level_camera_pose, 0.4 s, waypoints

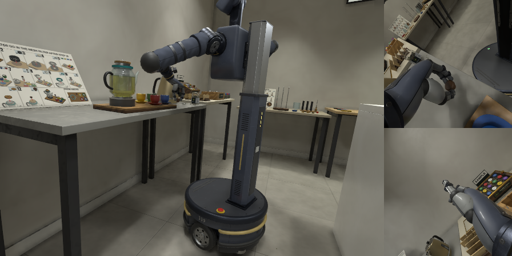R 309 -238 1947, -87 -8 -49, -46 -23 86, 0, tips 64 96 80, 23 80 105, 5 84 111, -13 79 106, -32 68 91. L -85 78 1365, 1 100 1, -79 2 -61, 21, tips 15 -29 124, 24 -64 125, 7 -65 125, -10 -43 56, -22 -42 51. Base. Camera 931, 1 19 98, 100 -7 0
R577441737413492451454477586000t500500500i500500500m500500500r500500500l500500500 L479519591501600501421502439021t500500500i500500500m500500500r500500500l500500500 B500500500

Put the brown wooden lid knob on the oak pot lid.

R577440736r500499500 L461490568501600502456502410006t501485496i499508498m500507497r500499500l501501501
